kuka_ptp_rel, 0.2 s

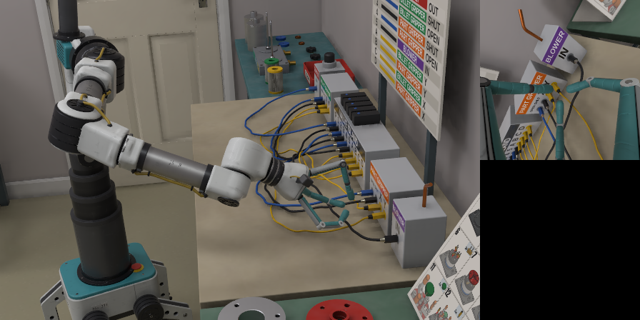R joints 88 117 -103 87 -42 15 -48, 455 -811 94, 80 -27 -53, -50 17 -85, 28, tips 0 -20 168, 17 10 168, -18 10 167. Torso joints 255. Base. Camera -253 -1905 877, 33 83 -45, 91 -40 -6

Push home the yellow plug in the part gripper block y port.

PTP_REL {A1 -2.31, A2 0.63, A3 0.66, A4 3.70, A5 -0.84, A6 -3.74, A7 1.93}
GRIP(27.8)
